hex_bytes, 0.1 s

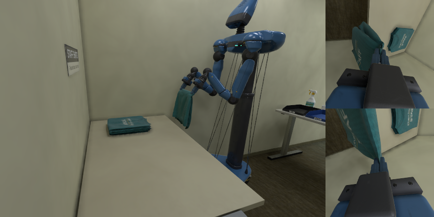R 197 262 1677, -55 82 -19, -77 -58 -26, 6. L 271 261 1459, -55 82 -19, -77 -58 -27, 7. Base. Camera 571, 1 27 96, 100 -3 0

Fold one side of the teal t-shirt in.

8027B786B800800800F4E7FC7B986B800800800F48800800800
